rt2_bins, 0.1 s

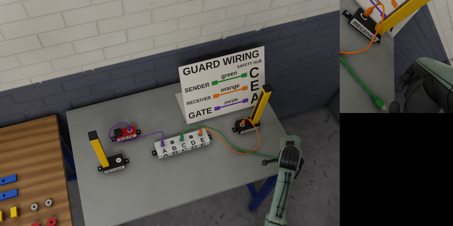R 150 -584 59, -33 -15 -93, 29 -95 5, 12, tips 23 34 129, 24 79 131, 8 52 90, -13 49 79. Base. Camera 343 186 1376, 24 -47 -85, -89 -45 -1

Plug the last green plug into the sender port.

0 128 128 127 129 129 127 230 128 128 128 128 128 128 128 128 128 128 128 128 128 128 128
